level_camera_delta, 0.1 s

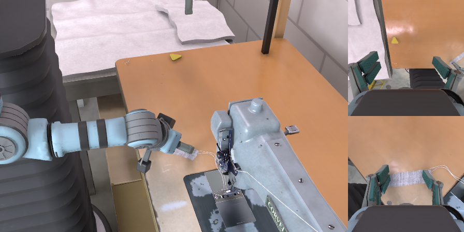R 0 660 672, 27 74 61, 86 9 -49, 80. L 24 465 1030, 0 100 0, 25 0 -97, 120. Camera 1442, 0 65 76, 100 0 0

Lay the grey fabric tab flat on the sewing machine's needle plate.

R504501493500506500499 L500500500
